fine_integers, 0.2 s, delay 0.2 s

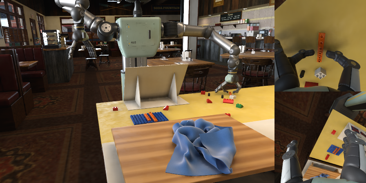R 279 -401 350, 0 0 -100, -49 87 0, 126, tips 0 -75 145, 23 74 147, 0 74 147, -23 74 147. L 257 656 12, -1 0 -100, 54 84 0, 28, tips 0 24 129, 23 -103 129, 0 -22 131, -23 -102 129. Base. Camera 1552 -350 450, -94 21 -26, 22 97 -3
27878,-40067,34963,8002,-30357,-37,12610,0,-7531,14509,2303,7364,14673,0,7364,14674,-2303,7364,14673,25702,65597,1172,-8801,-30102,48,2837,0,2389,12878,2303,-10275,12905,0,-2218,13091,-2303,-10200,12948,0,0,0

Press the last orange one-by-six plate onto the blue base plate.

27893,-40063,34958,8003,-30358,-43,12610,0,-7528,14510,2303,7360,14675,0,7360,14675,-2303,7360,14675,25803,65660,42,-8811,-30103,45,2875,0,2422,12924,2303,-10267,12912,0,-2229,13083,-2303,-10174,12965,6,-19,-2
